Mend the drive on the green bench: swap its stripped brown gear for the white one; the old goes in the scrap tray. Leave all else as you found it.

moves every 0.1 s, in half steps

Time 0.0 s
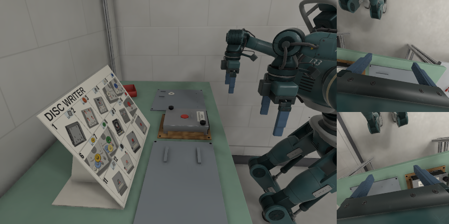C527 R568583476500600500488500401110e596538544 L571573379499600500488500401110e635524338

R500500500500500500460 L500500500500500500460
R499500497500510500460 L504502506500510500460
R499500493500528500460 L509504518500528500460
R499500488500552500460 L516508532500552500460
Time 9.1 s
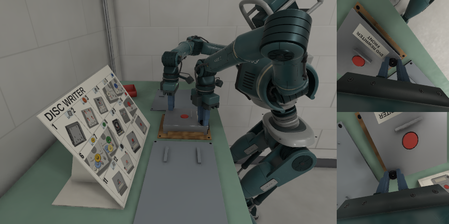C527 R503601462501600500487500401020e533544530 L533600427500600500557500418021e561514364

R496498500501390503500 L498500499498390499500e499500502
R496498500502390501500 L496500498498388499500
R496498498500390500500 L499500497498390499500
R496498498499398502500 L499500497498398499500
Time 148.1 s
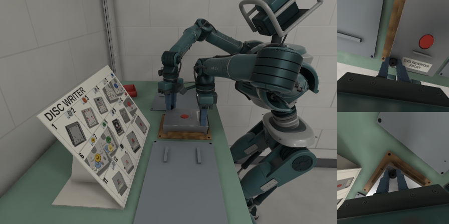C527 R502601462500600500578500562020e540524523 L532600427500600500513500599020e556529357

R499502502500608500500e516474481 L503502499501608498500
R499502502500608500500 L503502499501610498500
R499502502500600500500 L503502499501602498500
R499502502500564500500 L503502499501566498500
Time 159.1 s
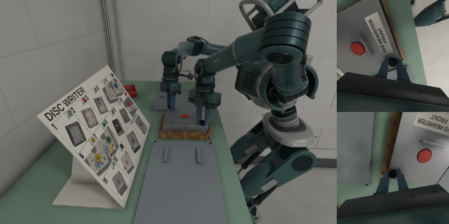C527 R502601462500600500537500407021e533545530 L533600427500600500577500437022e560515364

R500500500500608500500e504484497 L500500500500604500500
R500500500500608500500 L500500500500604500500
R500500500498610499500 L500500500500606500500
R500500500498610499500 L500500500501604498500
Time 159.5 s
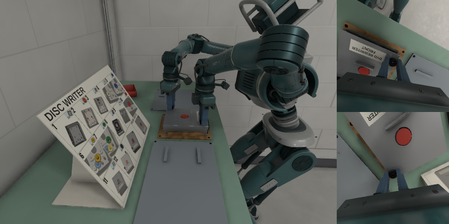C527 R502601462500600500451500413020e533542530 L533600427500600500502500400021e558520361

R500500500498610499500 L500500500501604498500e493522490
R500500500500610500500 L500500500500604500500
R500502500500610500500e505480494 L500500500502604501500
R500502500499608502500 L499500502503604499500
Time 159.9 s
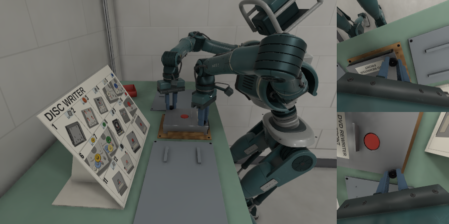C527 R502601462500600501403500475020e534539529 L533600427500600499433499426021e557524359

R500502500499610502500 L499500502501604498500e493520492
R498502499499608502500 L499500502500602500500
R498502499500610500500 L499500502503604499500
R498502499499610502500 L500500500503606499500
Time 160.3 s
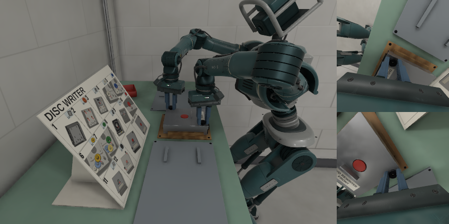C527 R502601462500600501415500552020e535535528 L533600427500600500400500493021e556527358

R500502500499610502500 L500500500503604499500e496518494
R500502500499608502500 L500500500500602500500
R500502500500608500500 L500500500500604500500e499498502
R500502500500608500500 L500500500500604500500
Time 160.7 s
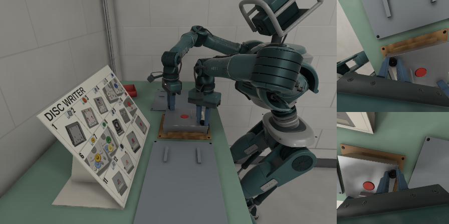C527 R502601462500600501477499597020e536532527 L532600427500600500423500564021e556529357

R500502500500610500500e511476490 L500500500500606500500
R499502502500610500500 L502500501500604500500
R499502502500610500500 L502500501501604498500e502494501
R499502502500608500500 L502500501501602498500
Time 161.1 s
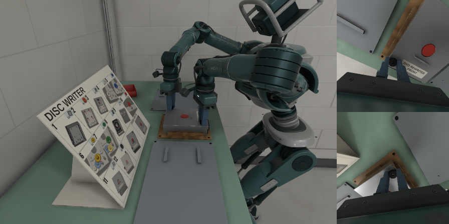C527 R502601462501600500554499584020e538527524 L532600427500600500488500599021e556529357

R499502502500610500500 L503500499501604498500
R499502502500610500500 L501500498501604498500
R499502502500606500500 L501500498500602500500e504494500
R500502500502578501500 L500500500502574501500
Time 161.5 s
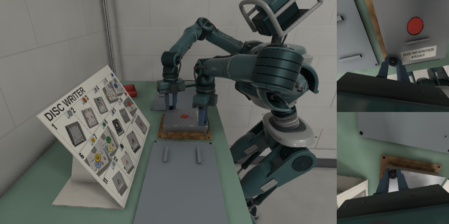C527 R502601462501600500597499525021e541523522 L533600427500600500556501583021e556529357

R498502499502548501500 L500500500500544500500
R498502499500522500500 L499500502500522500500
hold
R498500499499502502500
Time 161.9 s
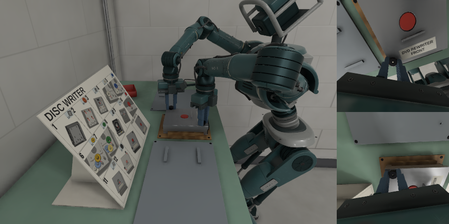C527 R502601462501600500599499511020e541522521 L533600427500600499566501575021e556529357

hold
hold
R498500499500514500500 L499500502500516500500
R498500499500526500500 L499500502502528501500
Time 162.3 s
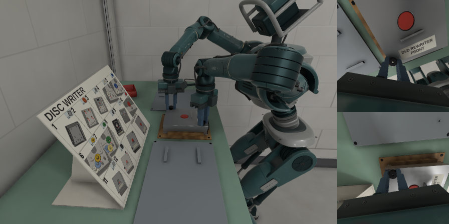C527 R502601462501600501600499504020e542522520 L533600427500600499571501570021e556529357

R498500499499520502500 L499500502502522501500
hold
hold
R497500501498532499500 L500500500501526498500
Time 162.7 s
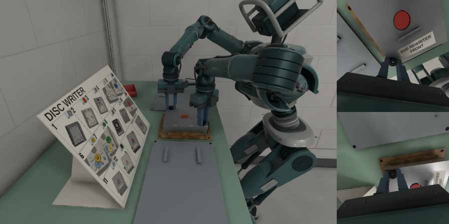C527 R502601462501600500600499496020e542521520 L532600427499600500576500564021e556530357

R497500501498558499500 L500500500501544498500
R498500499499546502500 L502500501500534500500
L502500501500514500500
R497500501
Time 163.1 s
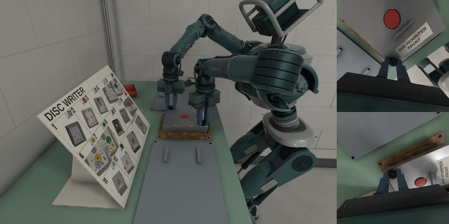C527 R502601462500600500596500471020e543519519 L533600427500600500588500548021e556530357

R497500501500502500500
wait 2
R497500501500466500510 L499500502500464500510
R497500501500430500507 L499500502500426500507
R500500500500412500500 L500500500500408500500e503490504
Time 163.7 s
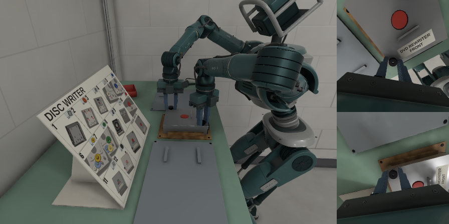C527 R502601462501600500600499495029e542521520 L532600427500600500573500569028e556529357

R501500498500412500500 L500500500500406500500
R501500498500412500500 L500502500500406500500
R500500500500412500500 L500500500500408500500
R500500500502412501500 L500500500500408500500e503490504
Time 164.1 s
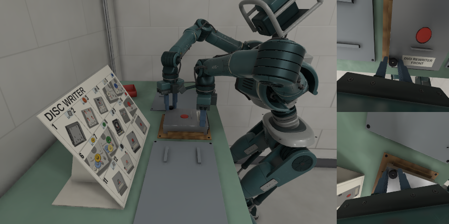C527 R502601462501600500587499549027e539525523 L532601427500600500522500598028e557526358

R502500501502416501500 L500500500498412499500
R500500500500448500500 L500500500498446499500
L500500500500480500500
R500500500
